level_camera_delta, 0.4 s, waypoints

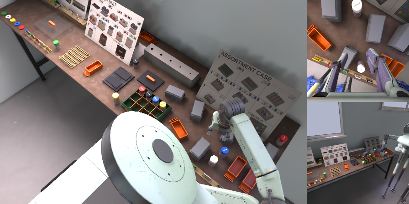R 289 1002 499, 1 100 9, 97 1 -26, 56. Base. Camera 1143, 0 83 56, 100 0 0

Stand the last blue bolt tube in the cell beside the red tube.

R547526457491522503500 B500500500
